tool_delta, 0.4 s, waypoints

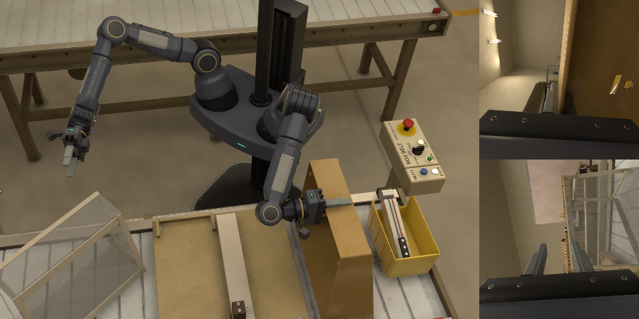R -497 1297 1076, 1 -1 -100, 0 100 -1, 40. L 320 1257 924, 99 1 16, -1 100 0, 4. Camera 1628, 1 76 65, 100 -2 0

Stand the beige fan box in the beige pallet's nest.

R500499499 L502340487501519499496
